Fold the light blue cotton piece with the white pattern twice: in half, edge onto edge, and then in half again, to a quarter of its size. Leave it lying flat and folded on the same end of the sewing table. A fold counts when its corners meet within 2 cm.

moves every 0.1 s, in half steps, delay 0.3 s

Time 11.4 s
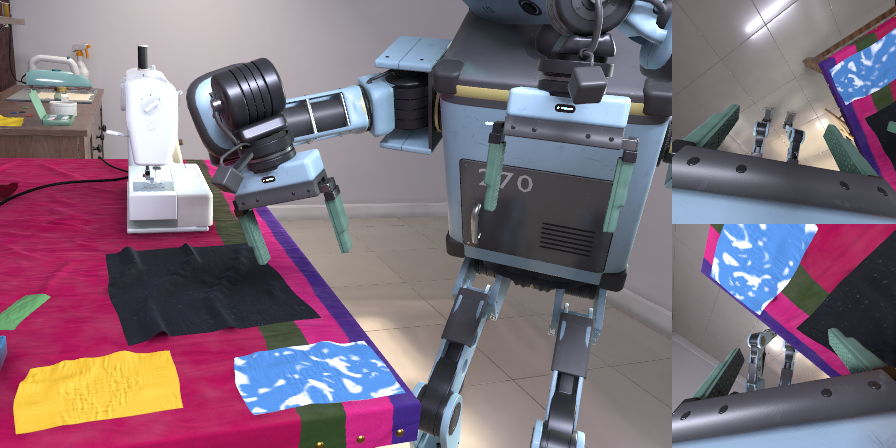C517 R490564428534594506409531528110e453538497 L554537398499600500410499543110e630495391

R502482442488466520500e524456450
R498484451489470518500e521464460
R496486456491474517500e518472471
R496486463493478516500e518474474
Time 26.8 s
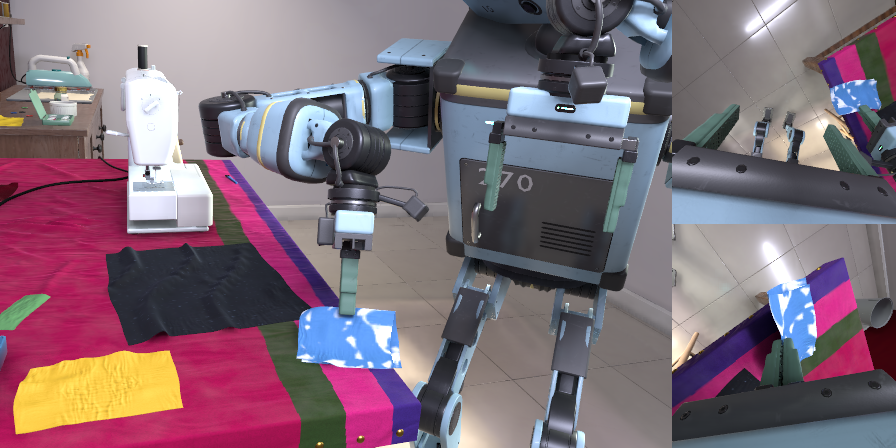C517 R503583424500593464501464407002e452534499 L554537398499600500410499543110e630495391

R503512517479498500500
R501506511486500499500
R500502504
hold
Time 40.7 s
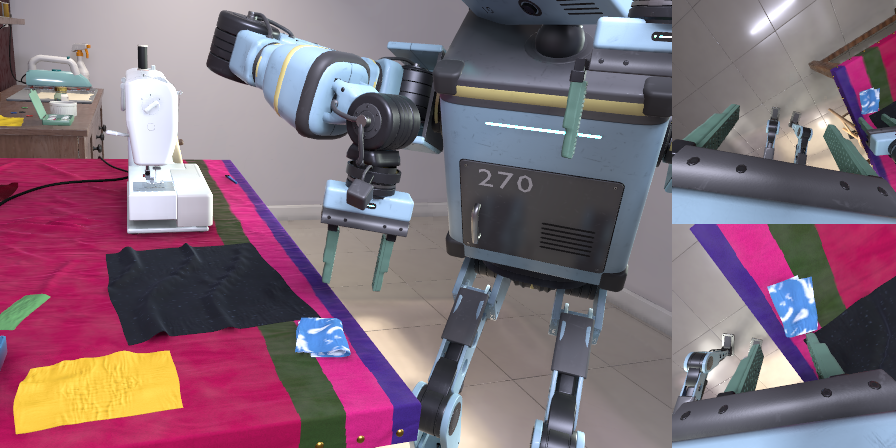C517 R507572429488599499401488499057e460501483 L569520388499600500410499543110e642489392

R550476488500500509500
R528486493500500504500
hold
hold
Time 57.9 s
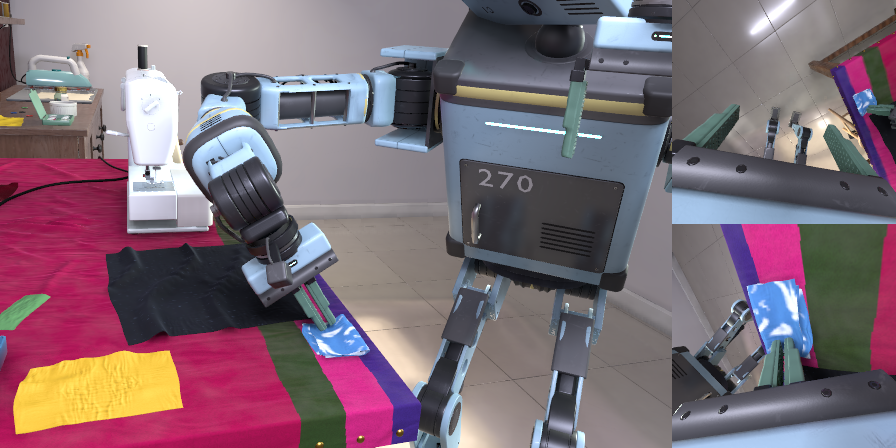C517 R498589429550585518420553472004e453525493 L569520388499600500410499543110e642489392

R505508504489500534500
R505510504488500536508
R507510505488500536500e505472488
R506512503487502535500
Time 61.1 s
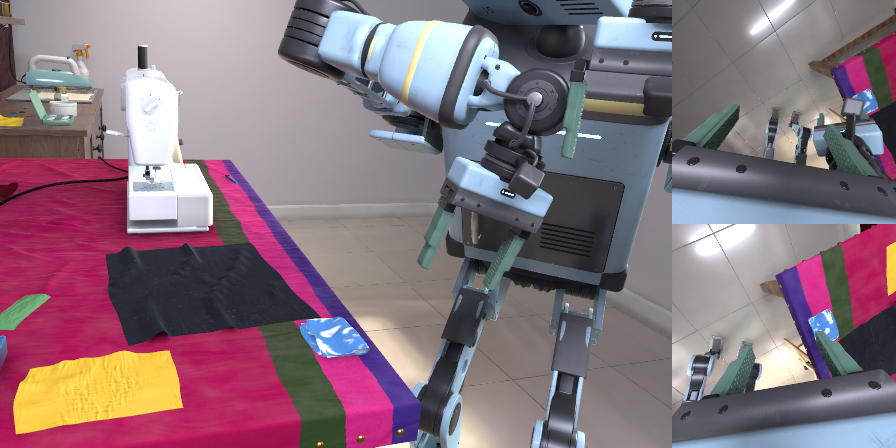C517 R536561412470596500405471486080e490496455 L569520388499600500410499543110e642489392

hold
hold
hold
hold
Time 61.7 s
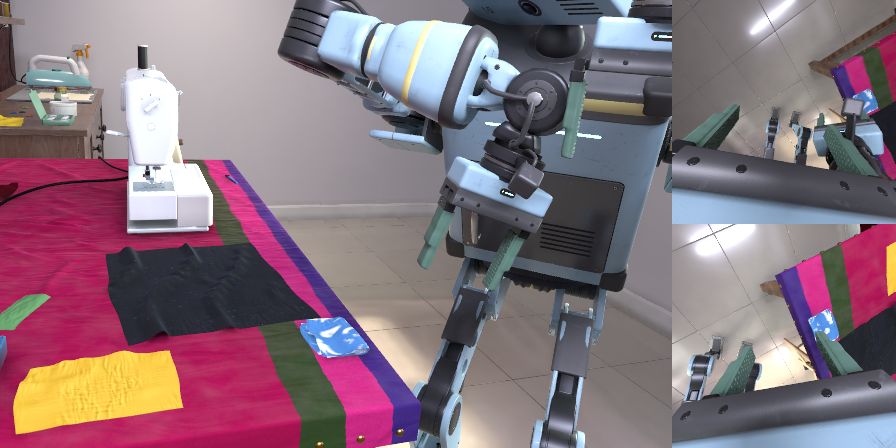C517 R536561412471596500405471486080e490496455 L569520388499600500410499543110e642489392

done
